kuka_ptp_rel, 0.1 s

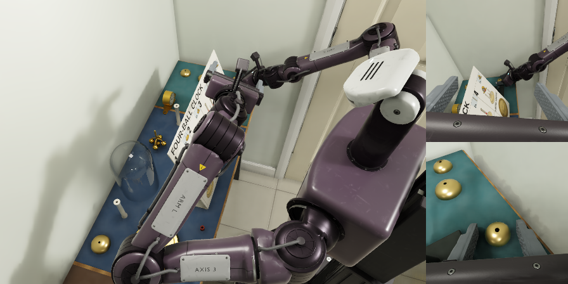R joints 87 74 -121 101 -3 -31 -76, 610 -399 15, 81 -10 -57, -13 -99 0, 54. L joints 87 43 -42 132 -65 -3 -77, 401 -47 423, 42 -83 -36, -90 -34 -27, 110. Torso joints 676. Base. Camera 84 476 1017, 34 -45 -82, -80 -60 0

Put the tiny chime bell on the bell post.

R: GRIP(28.0)
